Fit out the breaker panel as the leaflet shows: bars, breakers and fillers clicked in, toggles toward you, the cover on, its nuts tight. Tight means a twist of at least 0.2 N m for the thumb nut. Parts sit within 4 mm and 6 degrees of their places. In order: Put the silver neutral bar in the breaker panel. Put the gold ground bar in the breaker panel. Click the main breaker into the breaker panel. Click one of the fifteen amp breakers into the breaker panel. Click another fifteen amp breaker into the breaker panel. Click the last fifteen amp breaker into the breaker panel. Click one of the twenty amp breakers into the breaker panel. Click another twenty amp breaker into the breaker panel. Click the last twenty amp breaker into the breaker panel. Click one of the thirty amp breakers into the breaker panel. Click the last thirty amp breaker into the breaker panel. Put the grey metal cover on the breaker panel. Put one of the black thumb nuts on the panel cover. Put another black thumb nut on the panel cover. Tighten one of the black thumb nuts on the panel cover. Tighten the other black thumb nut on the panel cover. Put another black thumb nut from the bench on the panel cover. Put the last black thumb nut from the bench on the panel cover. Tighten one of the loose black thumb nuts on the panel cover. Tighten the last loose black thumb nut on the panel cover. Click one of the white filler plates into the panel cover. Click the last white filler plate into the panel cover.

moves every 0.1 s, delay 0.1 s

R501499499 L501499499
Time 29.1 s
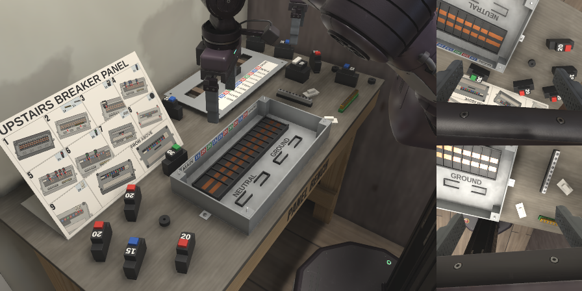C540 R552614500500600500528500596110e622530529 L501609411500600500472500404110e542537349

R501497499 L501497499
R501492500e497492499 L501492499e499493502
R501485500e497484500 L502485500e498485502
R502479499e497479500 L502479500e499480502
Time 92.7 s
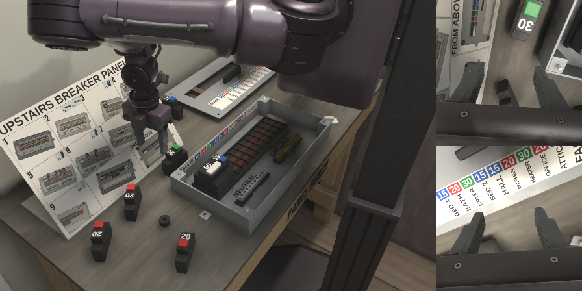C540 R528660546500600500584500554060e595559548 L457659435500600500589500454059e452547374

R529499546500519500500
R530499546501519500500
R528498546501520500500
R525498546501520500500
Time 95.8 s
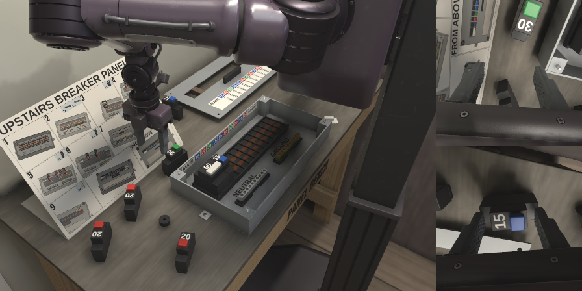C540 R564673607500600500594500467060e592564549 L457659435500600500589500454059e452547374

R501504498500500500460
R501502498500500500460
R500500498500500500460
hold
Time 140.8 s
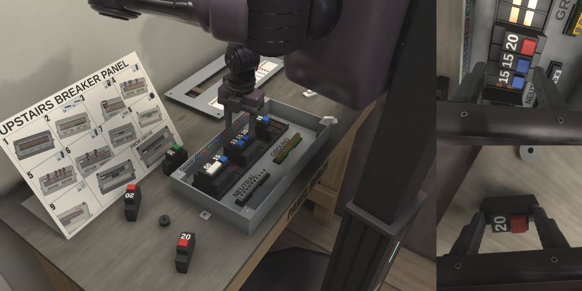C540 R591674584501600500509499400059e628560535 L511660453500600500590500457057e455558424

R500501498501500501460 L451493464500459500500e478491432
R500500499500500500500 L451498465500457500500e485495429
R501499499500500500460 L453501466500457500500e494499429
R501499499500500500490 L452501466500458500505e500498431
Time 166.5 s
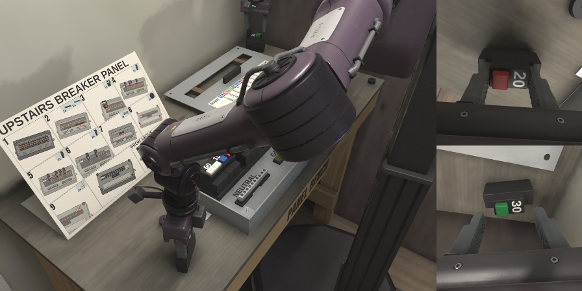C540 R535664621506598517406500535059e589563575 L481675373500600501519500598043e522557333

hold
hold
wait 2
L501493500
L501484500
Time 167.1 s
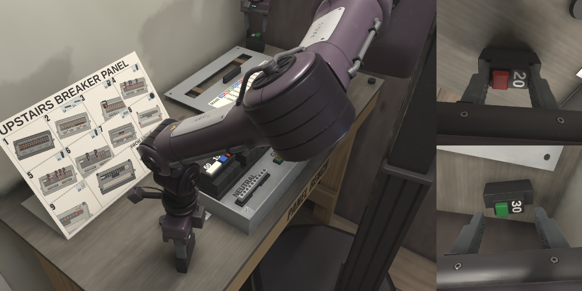C540 R535664621506598517406500535059e589563575 L481675373500600500519500598043e522557333

L502472502500499500500
L505463506500496500500
L511462519500492500500
L517467533499488500500
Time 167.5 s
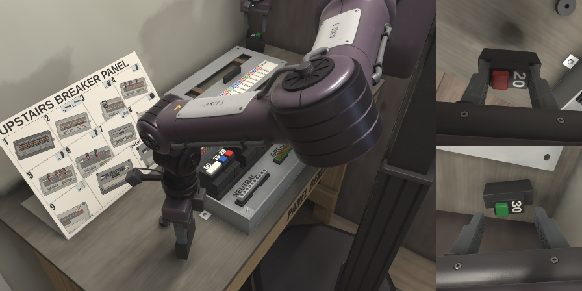C540 R535664621506598517406500535059e589563575 L482662376499600501515499599043e528557330

L520473542499485499500
L521478546500484499500
L523482547500483500500
L525486546501483500500
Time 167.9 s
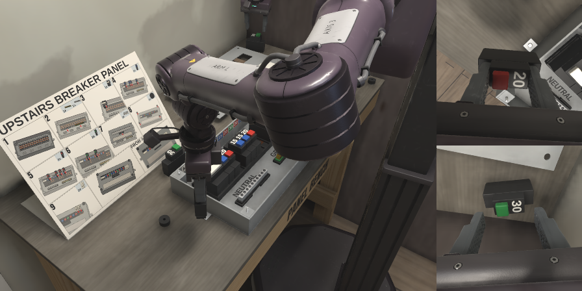C540 R535664621506598517406500535059e589563575 L491651394500600500492500600043e524556332

L525488547501483499500
L524488548500482499500
L522490549500482500500e448496545
L521492550500483500500e449494554
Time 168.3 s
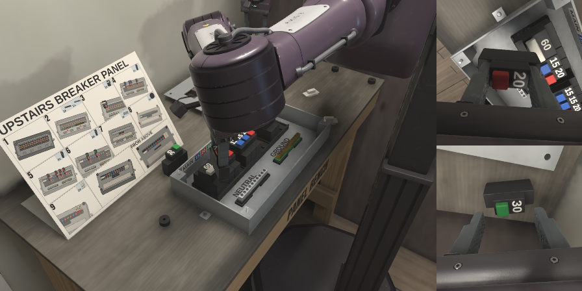C540 R535664621506598517406499535059e589563575 L501646416500600500467500594043e506556343

L523492549501483500500e455488561
L526491547501483500500e462482565
L526492546500483500500e469478573
L525495547500482500500e477482574
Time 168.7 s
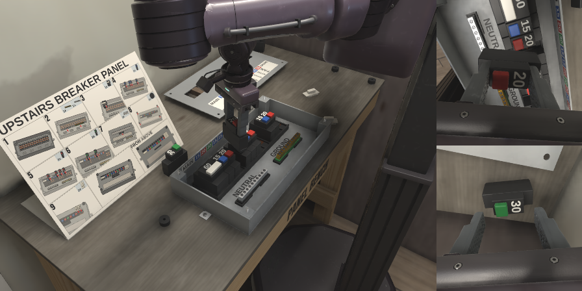C540 R535664621506598517406500535059e590563575 L510642437499600500444500583043e486551369

L523498547500482500500e486493569
L522502548501483499500e495495567
L522509543501486499500e501497562
L519516535501489500500e504507551
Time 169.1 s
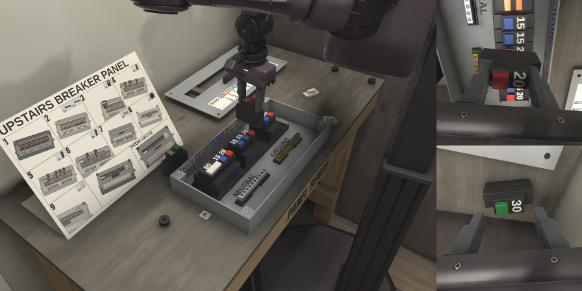C540 R535664622506598517406499535059e590563575 L520643459500600499425500566043e480546401

R501499498 L513526523501493500500e504519535
L507534512501497500500e503525523
Re494502499 L503537504e502529512
L501534500e503530505
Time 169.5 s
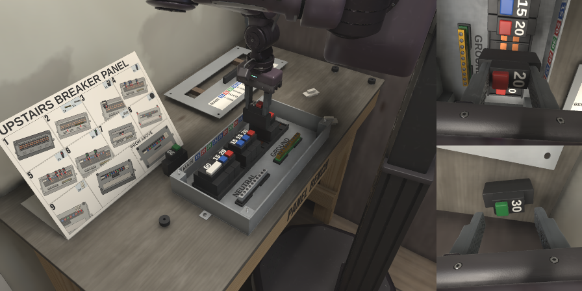C540 R536664622506598517406500535059e590563575 L525656468500600500419500559043e481552418

L500524499e503520503
L500514498
L500506498
hold
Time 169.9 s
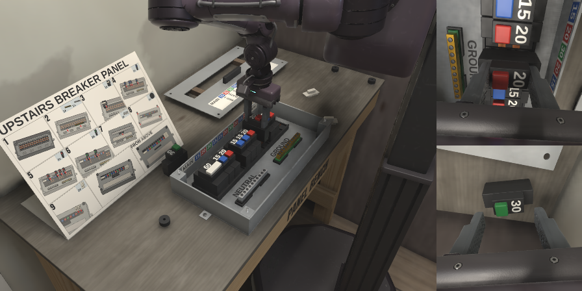C540 R535664622506598517406500535059e590563575 L525665468500600500419500559043e482561419

hold
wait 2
L502501501500499500500
L505503503
L505505503500500501500
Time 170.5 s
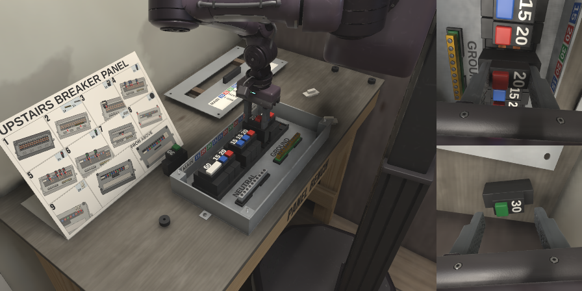C540 R535664622506598517406500535059e590563575 L525666468500600500419500559043e482562420

L504506503500500501500
L502507501
L501508499
L500507497
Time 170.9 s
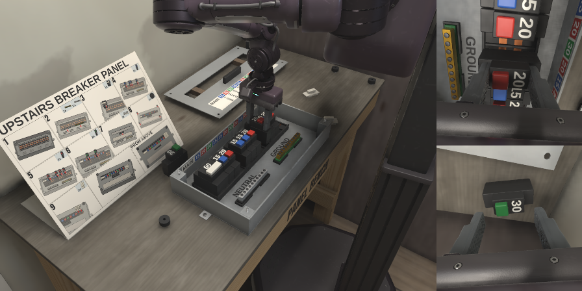C540 R535664622506598517406500535059e590563575 L527669470499600500419500558043e483565423

L501505498
L501504498
L500504498
hold
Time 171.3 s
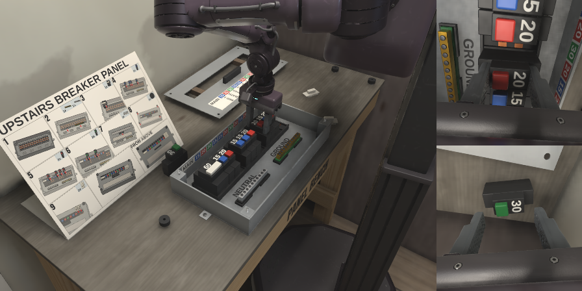C540 R535664622506598517406500535059e590563575 L527671470499600500419499559043e483566423

hold
hold
L500499497
L500497497
hold
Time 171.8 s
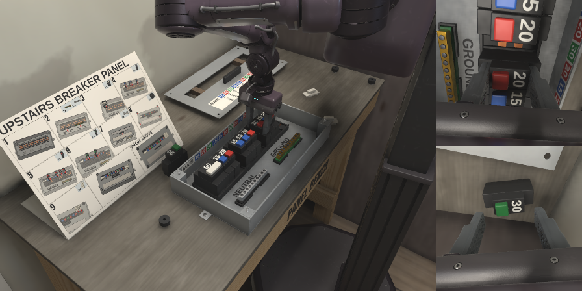C540 R535664622506598517406500535059e590563575 L527672470499600500419499559043e483566423

hold
hold
L500497497500500500515
L500498497500500500514
hold
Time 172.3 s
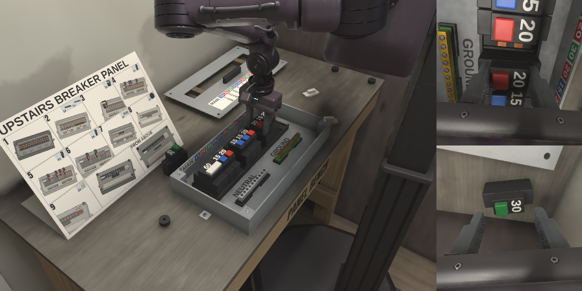C540 R535664622506598517406500535059e590563575 L527672470499600500419499559043e483566423

hold
hold
hold
hold
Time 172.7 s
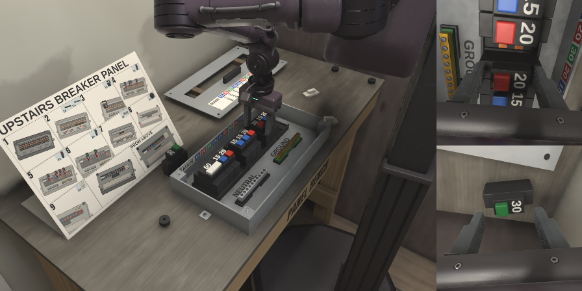C540 R535664621506598517406500535059e590563575 L526671470499600500419499559057e483566422

hold
hold
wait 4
L501499498
hold
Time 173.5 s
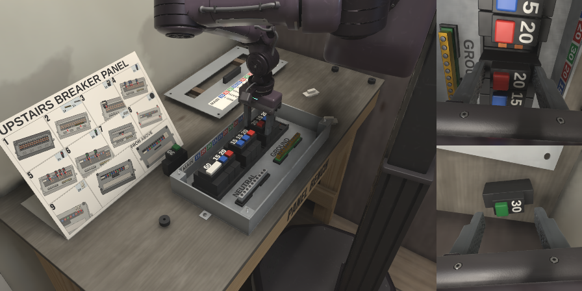C540 R535664622506598517406500535059e590563575 L527671470499600500419500559057e483566422

hold
L500500499
R501501499 L500496499
R501504499500500499500 L500490498
R502510500 L497482497500499500500
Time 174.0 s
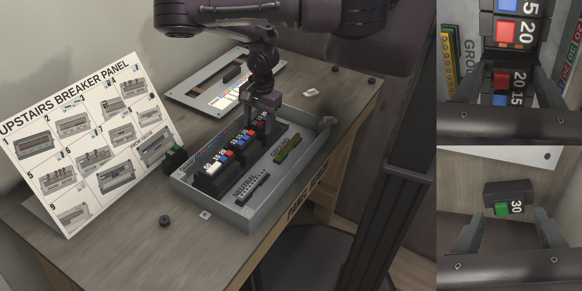C540 R536665622507598517406500535059e589564575 L526669470499600500419499558057e483565422

R502515501 L491474494500496500500
R503517501501499500500 L479473490500488500500e493479478
R503514501 L467479486500478500500
R502510501 L456487480500468500505
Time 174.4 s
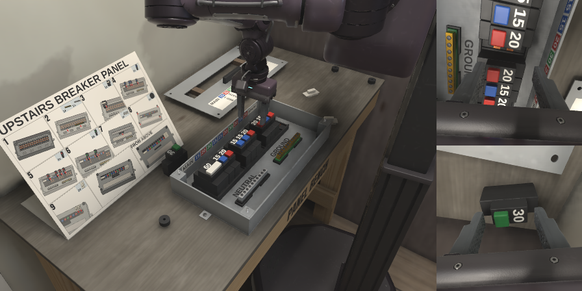C540 R536672623507598518406501534059e587567574 L520660467499600500412499547057e481559416

R501505499 L447495476500462500500
R501503498500500500460 L444500475500459500500
R500501498500501500460 L444503476500458500500e503500464
R500500499500501500460 L446506477500457500500e504502472
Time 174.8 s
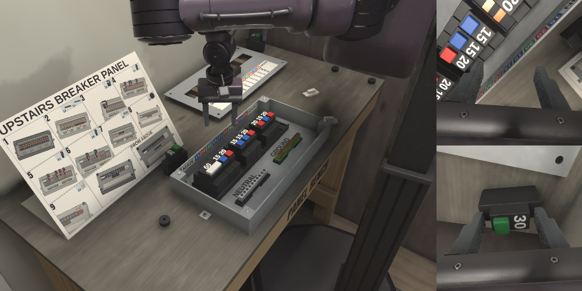C540 R536675623507598518406501534059e585569573 L496658457500600499400500491062e479556395

L448508478500458500500e504504476
L455508479500461500500e504507481
R501498498500500500460 L463506483500466501500e503507488
R501498498500500500490 L474506488500476501500e501505497
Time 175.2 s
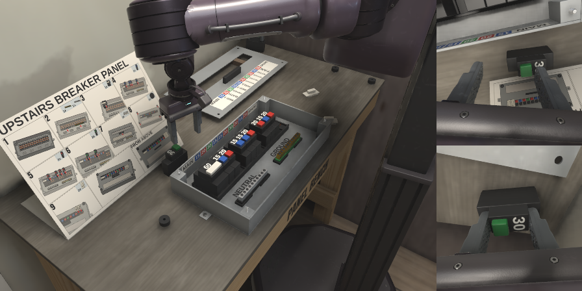C540 R536675623507598517406501535044e584569573 L473662447501600499428500430062e482558382

R501498498501500500490 L484506494500488500503
R501498499501500500490 L492504497500495500500
L498502499
hold
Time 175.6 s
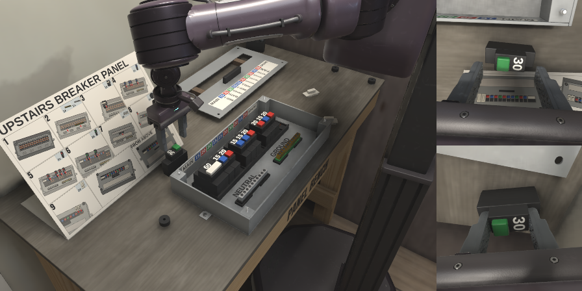C540 R536675623507598518406501535043e585569573 L468664446501600499437500422062e482559382

R501498498 L501500499500501500503
L501499498500501500495
L501499498
hold
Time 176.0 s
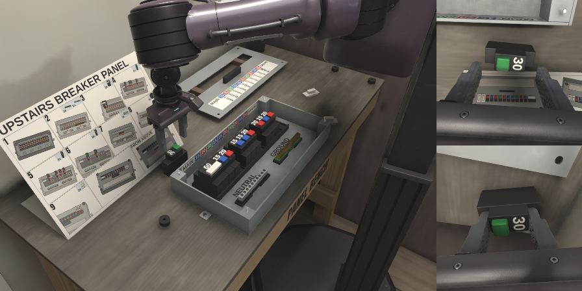C540 R536675623507598518406501534043e585569573 L468664446501600499437500423065e482559382

L501500499501500500504
L501500499501500500514
hold
hold
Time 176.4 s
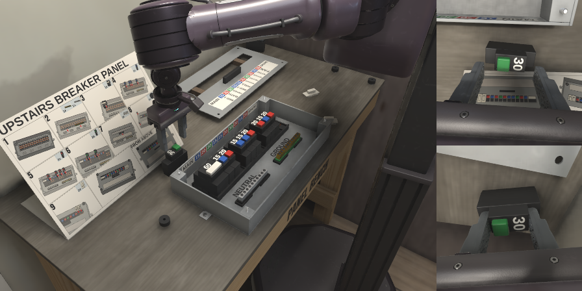C540 R536675623507598518406501535043e585569573 L469664446501600500437500423059e482559382

hold
R501498498 L500499499500500500497
R501497498
R501497498
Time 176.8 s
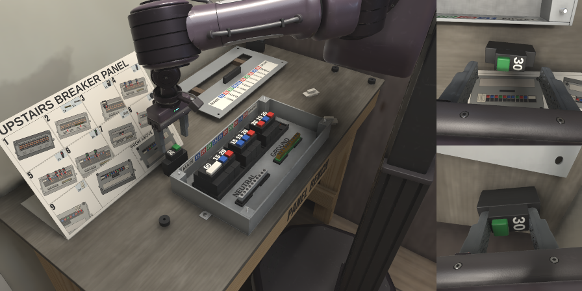C540 R536675623507598518406501534043e585569573 L468664446501600500437500423074e482559382

hold
hold
R501498498
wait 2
R501491498
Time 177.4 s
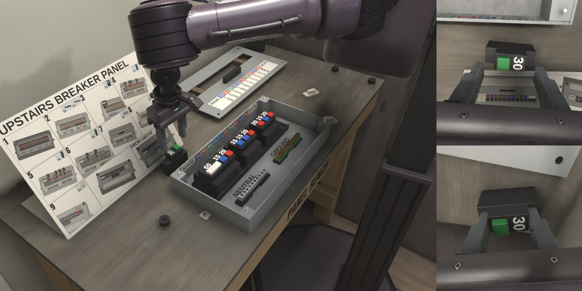C540 R536675623507598518406501535043e585569573 L468664446501600500437500423060e482559382

R501483496
R500474486
R499469474
R496471461500501500500
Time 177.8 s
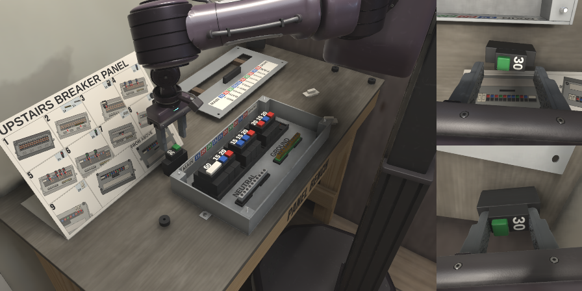C540 R536667619507598518406500534043e592563576 L468664446501600500437500423060e482559382

R494476451499503500500
R495481446499503500500
R496486445500503500500
R496491445500503500500
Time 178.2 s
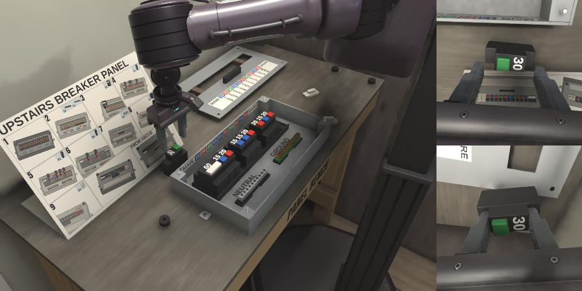C540 R534658602507598518407500537043e596561576 L468664446501600500437500423060e482559382

R495494445499503499500e487496499
R496494444499503499500e482488499
R498492444500503500500e478482498
R498491444500503500500e474481496 L501500498e499501503
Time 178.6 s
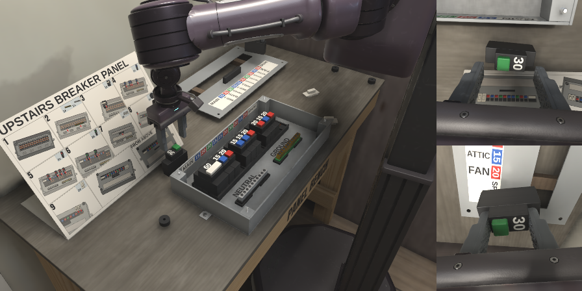C540 R532654575508598517409500542043e592556576 L468664446501600500437500423060e482559382

R497491444500504500500e468481493 Le499500503
R495493444500504500500e464486490
R494494445499503500500e460487486
R495494445499503499500e460486484
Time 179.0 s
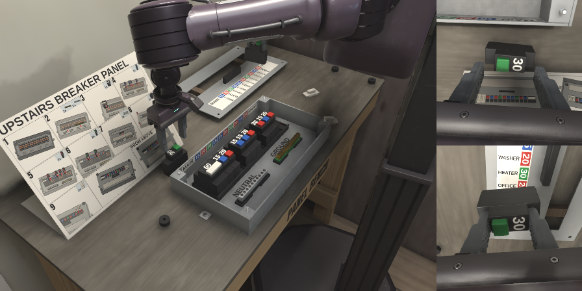C540 R530651551509598517412500547043e577549572 L469664446501600500437500423060e482559382

R496493445500503500500e459485480
R498494445500503500500e460489477
R499493444499503500500e460488472
R497494443499503500500e458485465
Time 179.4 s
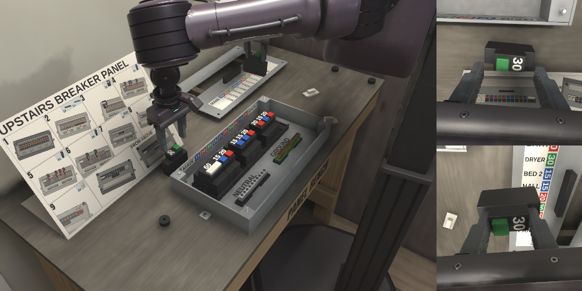C540 R528649527510598517414500551043e560543562 L468664446501600500437500423060e482559382

R495494444500503500500e459487461
R496494443500503500500e463490459
R497493442499503500500e468492458
R495494444500503500500e471496457
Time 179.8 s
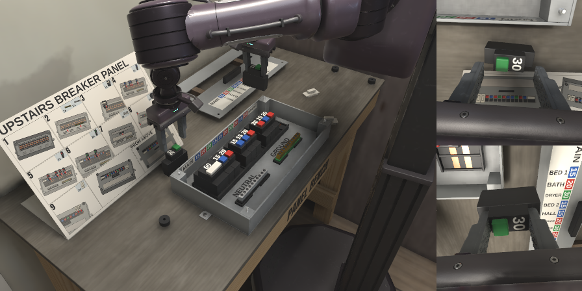C540 R526647502511598516416500554043e543538544 L468664445501600500437500423060e482559382

R493495447500503500500e475494453
R495497448499503500500e479498453
R497499449499502501500e483504458
R499505456e486512463
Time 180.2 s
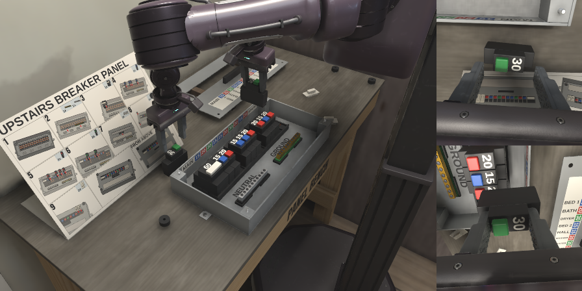C540 R523645478512598516419501558043e534537524 L468664445501600500437500423060e482559382

R499510466500501500500e490512470
R500511480e494510480
R502509491
R502505497
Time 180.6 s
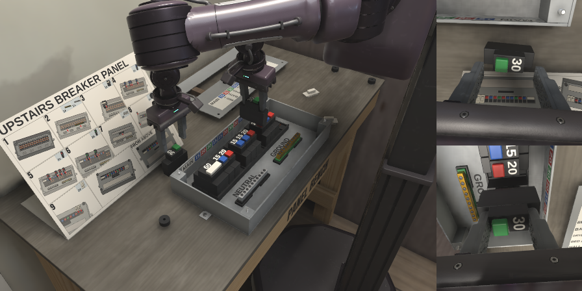C540 R523649465512598516419500559043e531541515 L468664445501600500437500423060e482559382

hold
hold
hold
hold
hold
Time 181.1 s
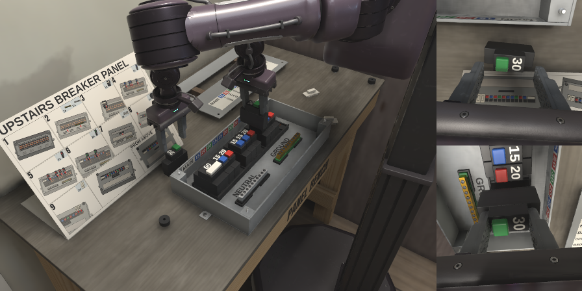C540 R523650464512598516419500559043e530542514 L468664445501600500437500423060e482559382

R502499502
R502500503
hold
hold
hold
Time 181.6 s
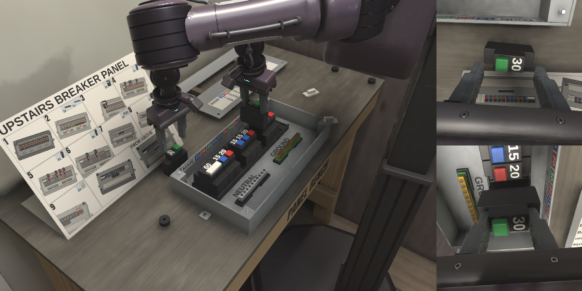C540 R523651465512598516419500559043e531542514 L468664445501600500437500423060e482559382

R502501501499500501500
R502504501
R502506501
R502508500
R502509500
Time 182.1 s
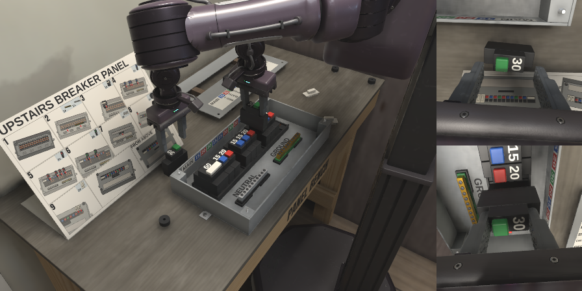C540 R523653465511598515419500559043e530544514 L468664445501600500437500423060e482559382

R502510499
R502510500
R502509501
R501508501
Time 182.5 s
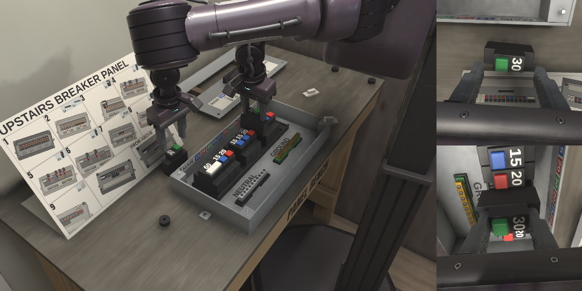C540 R523658465511598515419500559043e530547513 L468664445501600500437500423060e482559382

R501507500
R502504500
hold
hold
